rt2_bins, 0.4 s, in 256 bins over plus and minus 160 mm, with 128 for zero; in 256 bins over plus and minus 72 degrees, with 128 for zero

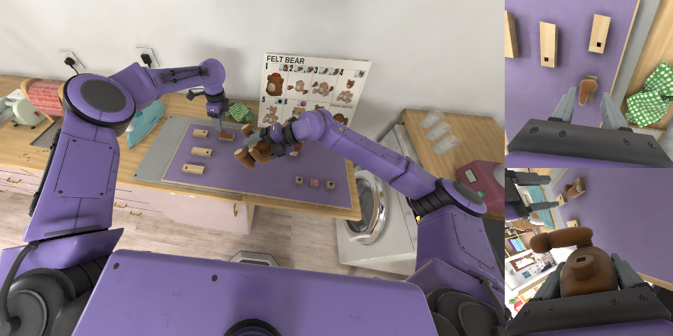R 481 34 148, 0 77 -64, -9 -64 -77, 79. L 646 195 100, 0 1 -100, 100 -7 0, 46. Base. Head 6 58. Camera 120 7 616, 52 5 -85, 10 -99 0

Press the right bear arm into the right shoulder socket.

0 128 128 128 110 69 187 68 128 129 121 128 128 128 129 128 128 128 128 128
